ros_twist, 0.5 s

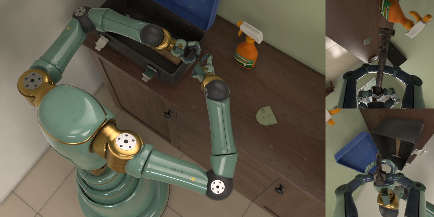R 409 -174 274, 52 68 -52, -81 19 -55, 16, tips 0 -13 84, 0 13 85. L 434 -154 247, 38 -72 -58, 78 -9 62, 3, tips 0 9 84, 0 -5 84. Camera -65 -473 1337, 25 26 -93, 60 -80 -6

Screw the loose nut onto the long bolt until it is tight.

right_twist: {linear: {x: 0.000, y: 0.001, z: 0.001}, angular: {x: 0.83, y: 1.08, z: -0.84}}
right_gripper: {position: 0.000}
right_thumb: {thumb_x: 0.000, thumb_y: 0.012, thumb_z: -0.008}
right_index: {index_x: 0.000, index_y: -0.016, index_z: -0.010}
left_twist: {linear: {x: 0.000, y: 0.000, z: 0.000}, angular: {x: 0.00, y: 0.00, z: 0.00}}
left_gripper: {position: 0.000}
left_thumb: {thumb_x: 0.000, thumb_y: 0.000, thumb_z: 0.000}
left_index: {index_x: 0.000, index_y: 0.000, index_z: 0.000}
